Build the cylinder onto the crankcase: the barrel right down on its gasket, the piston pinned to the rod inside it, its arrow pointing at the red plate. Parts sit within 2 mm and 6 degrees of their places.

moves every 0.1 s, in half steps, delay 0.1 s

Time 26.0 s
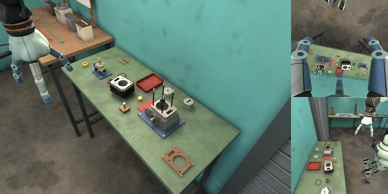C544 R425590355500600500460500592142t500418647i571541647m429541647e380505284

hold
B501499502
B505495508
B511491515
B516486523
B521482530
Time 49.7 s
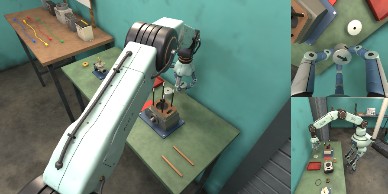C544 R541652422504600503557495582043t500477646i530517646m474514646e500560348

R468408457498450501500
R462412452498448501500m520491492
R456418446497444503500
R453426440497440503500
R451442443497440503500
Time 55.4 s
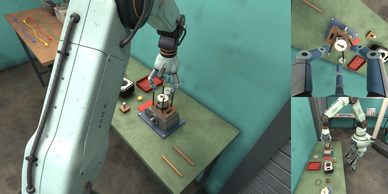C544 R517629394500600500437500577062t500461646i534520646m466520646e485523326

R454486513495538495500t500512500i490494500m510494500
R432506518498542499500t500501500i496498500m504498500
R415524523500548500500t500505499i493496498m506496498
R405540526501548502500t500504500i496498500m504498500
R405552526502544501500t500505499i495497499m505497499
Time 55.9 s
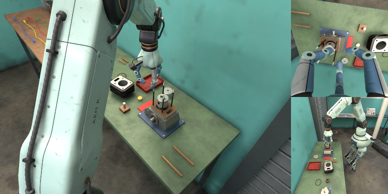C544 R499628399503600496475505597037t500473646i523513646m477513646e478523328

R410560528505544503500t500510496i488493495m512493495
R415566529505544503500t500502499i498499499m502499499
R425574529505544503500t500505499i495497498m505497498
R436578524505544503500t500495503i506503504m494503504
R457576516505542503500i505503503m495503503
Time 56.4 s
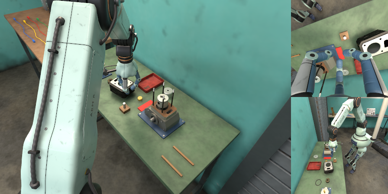C544 R476646407501600498516502599020t500481644i515509644m485509644e471530338

R475568509504536501500
R490556503502520501500
R496542501502506501500
R498524501
R500510500
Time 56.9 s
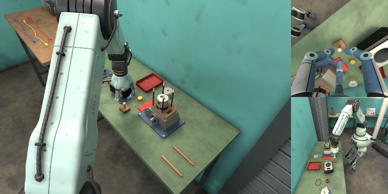C544 R471661409500600500537500593031t500476647i521512647m479512647e469539345

R500502500
hold
hold
R500510500t500503499i497498499m503498499
R501522498t500506498i493496497m507496497
R501526498t500502499i498499499m502499499
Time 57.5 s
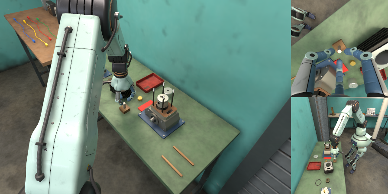C544 R471664409500600500537500593028t500478646i519511646m481511646e469540346

R500526500t500504499i495497499m504497499
R499524502t500498501i503502502m497502502
R499520502
R501512502t500497501
hold
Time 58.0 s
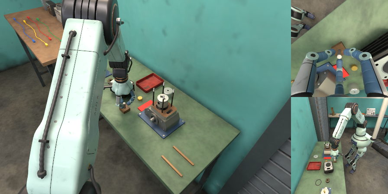C544 R471670409500600500537500593026t500479646i518511646m482511646e469544349

R500502500
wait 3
Rt500504500i496497500m504497500
hold
Rt500504500i495497500m505497500
Rt500504500i495498500m505497500
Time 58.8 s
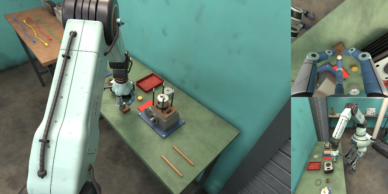C544 R471670409500600500537500593022t500481646i517509647m483509647e469545349

Rt500504500i495498500m505498500
Rt500504500i495497500m505497500
Rt500504501i495497500m505497500
Rt500501500i499499499m501499499
Rt500505497i492495495m508496495
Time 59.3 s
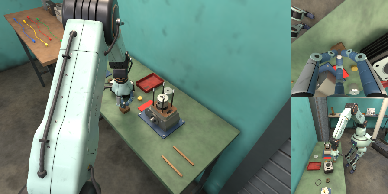C544 R471670409500600500537500593011t500486647i511507647m489506647e469544349

Rt500511493i485491490m515492490
Rt500515491i481489487m519489487
hold
Rt500513493
hold
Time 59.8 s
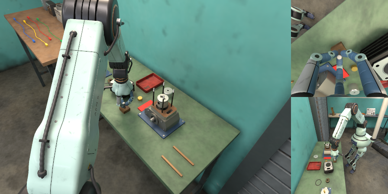C544 R471670409500600500537500593007t500488645i510506646m490506646e469545349

hold
R500486500
R502472499499500498500
R501470498498496499500
R500476500495488497500
R500484500488474493500
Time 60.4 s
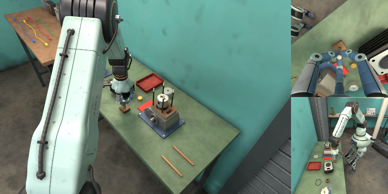C544 R471666409500600500536500593007t500488646i510506646m491506646e469542347

R500488500481460491500
R501492498478454489500
R505492495478452487500
R504492493475452486500
R506492490474454486500
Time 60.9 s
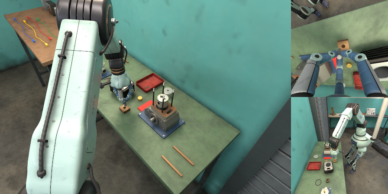C544 R472662408510599487505513599007t500488646i510506646m491506646e465545350

R508492490472456487500
R509492487472456487500
R508494485469456486500
R507494486469458486500
R508494483467458486500
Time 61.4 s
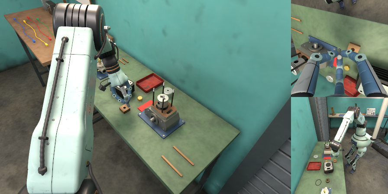C544 R475660404533589469463542583007t500488646i510506646m491506646e460552354

R510492483467458486500
R513494480467460486500
R511496480465462487500
R511496480463462485500m517490489
R512496482463462485500
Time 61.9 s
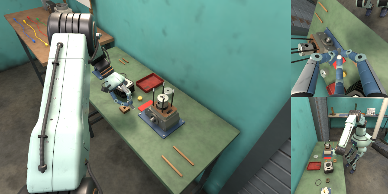C544 R478658399557572461444569546007t500488646i510506646m491506646e453557356

R512496482463464485500
R513496480463464485500
R513496480461464486500
R513496478459464486500
R511496480460466484500
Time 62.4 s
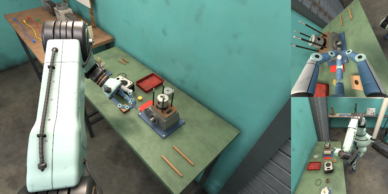C544 R483656394579549463446584497007t500488646i510506646m491506646e448562358

R511496480460468484500
R514498482458468484500
R516498481458468484500
R514498484458468484500
R514496484458468484500
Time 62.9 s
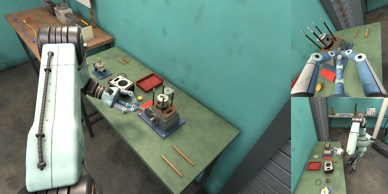C544 R487654389594525476466580450007t500488646i510506646m491505646e444566358

R514498482457470485500
R514498482457470485500
R512498484457472485500i483488488
R512498484457472485500
R512498484456472483500
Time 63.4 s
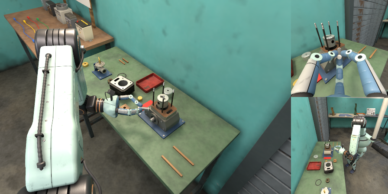C544 R491653385600506499496554416007t500488646i510506646m491505646e441567359

R512496484456472483500
R513496486458472482500
R513496488458474482500
R511498489456474483500
R511498489456474483500
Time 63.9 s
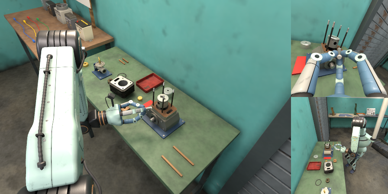C544 R494652382597496523523517404007t500488646i510506646m491505646e442568359

R514498490455472481500
R512498492458472482500
R511500495460472482500
R511502495460472482500
R510502497467476484500
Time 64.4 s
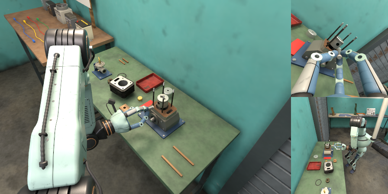C544 R497651380585496552548469418007t500488646i510506646m491505646e448568360

R509498504476480488500
R515498510488488493500
R520498513
R513500511500500500500
hold
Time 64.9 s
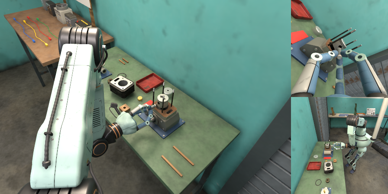C544 R500651382577500564555450434007t500488646i510506646m491505646e456567360

hold
hold
R507498502501498498500
R511496503503496497500t500514493i483487488m516491490
R509498504
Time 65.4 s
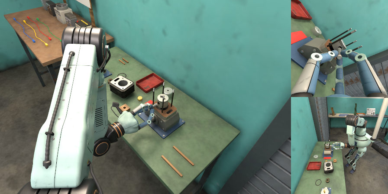C544 R502651383576498565555450434007t500488646i510506646m491505646e458567360

hold
R500500500499498498500
hold
R500500500500500500500
hold
hold
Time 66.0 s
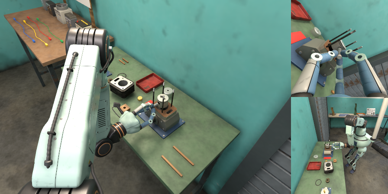C544 R503651383575497566556450434007t500487646i510505646m491505646e460568361

R505498503
R507498504500498500500
R510498506
R508500508
R508500508
